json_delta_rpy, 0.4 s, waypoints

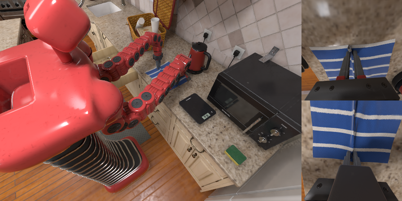R 697 47 954, 0 17 -98, 100 0 0, 9. L 691 292 954, 0 -10 -99, 100 -1 0, 10. Camera 119 -519 1811, 29 51 -81, 84 -54 -4

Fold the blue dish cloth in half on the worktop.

{"right": {"position": {"x": -0.5, "y": -0.1, "z": -3.5}, "rotation": {"roll": 0.1, "pitch": 0.1, "yaw": 0.0}}, "left": {"position": {"x": -0.4, "y": 1.3, "z": -2.8}, "rotation": {"roll": -0.3, "pitch": 0.1, "yaw": 0.3}}}
